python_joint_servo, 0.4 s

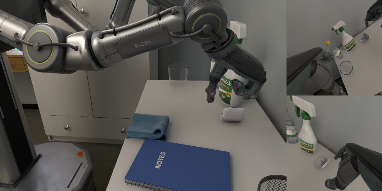R joints 62 27 44 45 -75 -10, 890 -306 115, -8 26 -96, 97 24 -1, 52, tips 18 8 148, 18 104 149, 8 52 89, -11 48 78, -26 46 71. L joints 55 -10 100 -14 -116 12, 708 44 207, 0 0 -100, -100 0 0, 114, tips 18 13 147, 25 -124 148, 5 -124 149, -15 -125 145, -33 -123 122. Torso joints 648. Camera 757 -850 364, -15 89 -42, 99 15 -4
right.servo_j([1.076, 0.468, 0.773, 0.790, -1.312, -0.170])
right.gripper.move(0.052)
right.move_thumb(0.018, 0.008, 0.148)
right.move_index(0.018, 0.104, 0.149)
right.move_middle(0.008, 0.052, 0.089)
right.move_ring(-0.011, 0.048, 0.078)
right.move_little(-0.026, 0.046, 0.071)
left.servo_j([0.963, -0.170, 1.747, -0.239, -2.023, 0.212])
left.gripper.move(0.114)
left.move_thumb(0.018, 0.013, 0.147)
left.move_index(0.025, -0.124, 0.148)
left.move_middle(0.005, -0.124, 0.149)
left.move_ring(-0.015, -0.125, 0.145)
left.move_little(-0.033, -0.123, 0.122)
torso.move(0.648)

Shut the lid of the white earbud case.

right.servo_j([1.103, 0.425, 0.673, 0.723, -1.150, 0.044])
right.move_ring(-0.012, 0.048, 0.079)
right.move_little(-0.025, 0.047, 0.071)
